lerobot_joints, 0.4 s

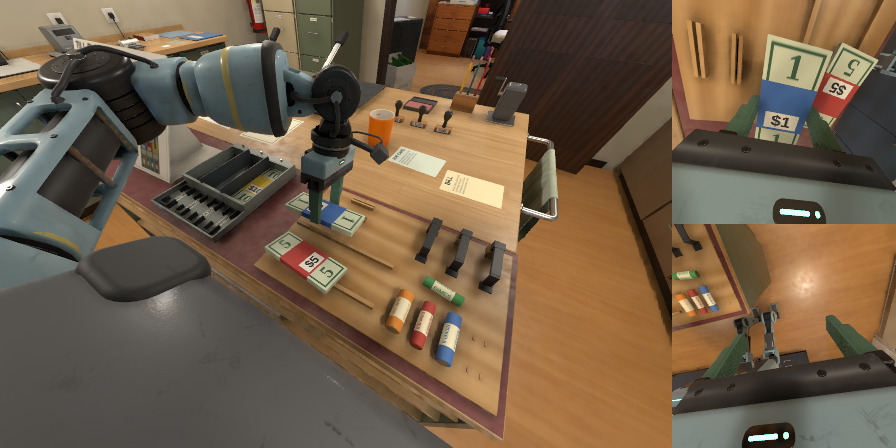R joints 26 127 37 125 138 -91 49, 322 -289 257, 0 0 -100, 0 -100 0, 110. L joints 132 47 -98 105 -71 95 -31, 460 231 70, -21 -1 -98, -98 -3 22, 65. Torso joints 376. Base. Head 32 49. Camera 192 40 395, 56 35 -75, 52 -85 0
{"right_j1.pos": 26.2, "right_j2.pos": 127.1, "right_j3.pos": 36.9, "right_j4.pos": 125.1, "right_j5.pos": 137.9, "right_j6.pos": -90.5, "right_j7.pos": 49.0, "right_grip.pos": 100, "left_j1.pos": 131.7, "left_j2.pos": 47.1, "left_j3.pos": -98.3, "left_j4.pos": 105.0, "left_j5.pos": -70.8, "left_j6.pos": 94.8, "left_j7.pos": -30.7, "left_grip.pos": 59, "t1.pos": 376.2, "forward.pos": 0.0, "left.pos": 0.0, "turn_left.pos": 0.0, "pan.pos": 31.6, "tilt.pos": 48.7}

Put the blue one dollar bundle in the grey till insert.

{"right_j1.pos": 26.2, "right_j2.pos": 127.1, "right_j3.pos": 36.9, "right_j4.pos": 125.1, "right_j5.pos": 137.9, "right_j6.pos": -90.5, "right_j7.pos": 49.0, "right_grip.pos": 100, "left_j1.pos": 132.8, "left_j2.pos": 53.8, "left_j3.pos": -98.6, "left_j4.pos": 104.9, "left_j5.pos": -72.1, "left_j6.pos": 95.6, "left_j7.pos": -22.8, "left_grip.pos": 41, "t1.pos": 376.2, "forward.pos": 0.0, "left.pos": 0.0, "turn_left.pos": 0.0, "pan.pos": 31.5, "tilt.pos": 48.7}
